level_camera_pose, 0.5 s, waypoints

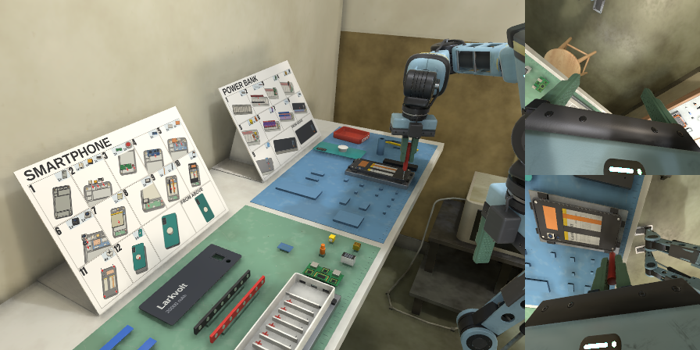R 405 502 1066, 0 100 1, 99 0 -13, 11. L 317 377 416, 0 100 0, 8 0 -100, 110. Base. Camera 1418, 0 46 89, 100 0 0
R601625517500600501599500487011 L579594354500600500508500400110 B500500500

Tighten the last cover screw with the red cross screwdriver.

R601624517500600501599500488004
